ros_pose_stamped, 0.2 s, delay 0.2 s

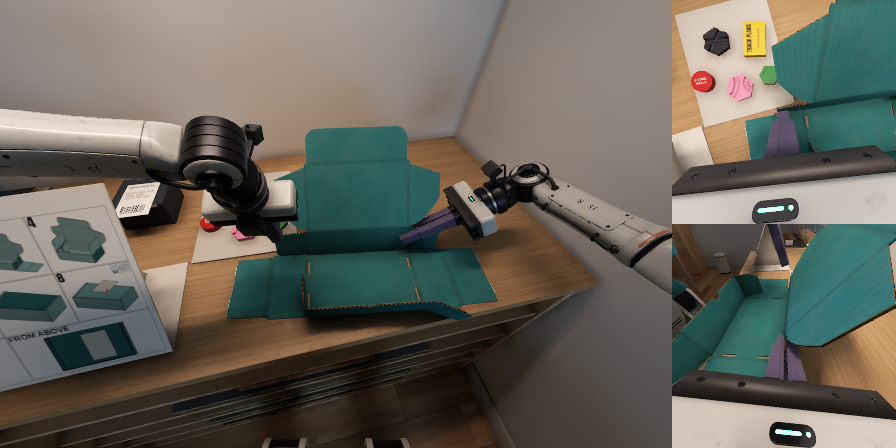R 508 -154 44, -13 86 -49, 99 7 -14, 3. L 471 120 95, 33 -3 -94, 5 -100 5, 0. Base. Head 0 49. Camera 147 0 496, 66 0 -75, 0 -100 0
right_pose: {position: {x: 0.5084, y: -0.1536, z: 0.0440}, orientation: {x: -0.614, y: -0.608, z: -0.296, w: 0.408}}
right_gripper: {position: 0.0026}
left_pose: {position: {x: 0.4705, y: 0.1198, z: 0.0955}, orientation: {x: 0.985, y: 0.030, z: 0.169, w: 0.022}}
left_gripper: {position: 0.0000}
base: {forward: 0.0000, left: 0.0000, turn_left: 0.000}
head: {pan: 0.001, tilt: 0.849}

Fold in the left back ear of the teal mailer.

right_pose: {position: {x: 0.5087, y: -0.1536, z: 0.0429}, orientation: {x: -0.613, y: -0.609, z: -0.296, w: 0.407}}
right_gripper: {position: 0.0000}
left_pose: {position: {x: 0.4824, y: 0.1193, z: 0.0549}, orientation: {x: 0.984, y: 0.031, z: 0.172, w: 0.019}}
